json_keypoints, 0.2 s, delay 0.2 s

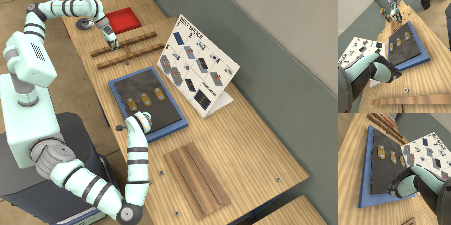R 448 -174 940, -1 -1 -100, 63 77 -1, 4, tips 13 28 105, 13 53 106, 5 37 55. L 471 270 1004, -1 1 -100, -42 91 1, 0, tips 11 -40 102, 18 -37 104, 3 -41 105. Base. Camera 290 -717 1887, 25 50 -83, 90 -44 0
{"right": {"points": [449.2, -173.4, 1060.5, 440.2, -183.5, 940.6, 455.6, -164.7, 940.3], "thumb": [12.7, 27.9, 104.7], "index": [12.7, 53.0, 105.6], "middle": [5.3, 36.6, 54.9]}, "left": {"points": [472.1, 269.1, 1123.9, 466.6, 279.3, 1004.0, 475.0, 261.2, 1003.7], "thumb": [10.6, -39.6, 102.4], "index": [17.8, -37.0, 103.7], "middle": [3.0, -41.1, 105.0]}, "base": [0.0, 0.0, 0.000]}

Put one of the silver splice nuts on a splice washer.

{"right": {"points": [477.3, -96.6, 1060.0, 469.6, -103.5, 940.1, 484.2, -89.8, 940.0], "thumb": [13.4, 35.9, 102.6], "index": [13.9, 45.0, 103.5], "middle": [5.2, 36.6, 54.8]}, "left": {"points": [471.8, 269.7, 1123.8, 466.2, 279.6, 1003.9, 474.7, 261.5, 1003.7], "thumb": [14.4, -47.0, 99.4], "index": [17.0, -33.3, 101.9], "middle": [3.6, -37.2, 103.0]}}
